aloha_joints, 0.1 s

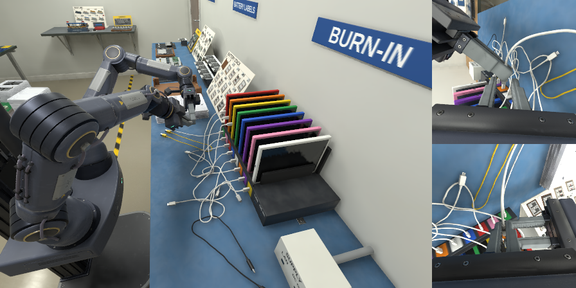R joints -14 34 38 101 -72 39 99, 492 103 154, 58 38 -72, 2 88 48, 6. L joints 39 40 53 84 9 66 2, 515 113 156, 0 -87 -50, 0 50 -87, 24. Torso joints 400. Base. Camera 432 -585 607, 20 74 -64, 97 -24 1
[0.688, 0.701, 0.931, 1.458, 0.163, 1.149, 0.028, 0.22, -0.245, 0.587, 0.662, 1.760, -1.251, 0.689, 1.729, 0.05, 0.400, 0.000, 0.000, 0.000]

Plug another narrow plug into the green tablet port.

[0.692, 0.699, 0.931, 1.452, 0.164, 1.158, 0.027, 0.22, -0.245, 0.587, 0.662, 1.760, -1.251, 0.689, 1.729, 0.03, 0.400, 0.000, 0.000, 0.000]
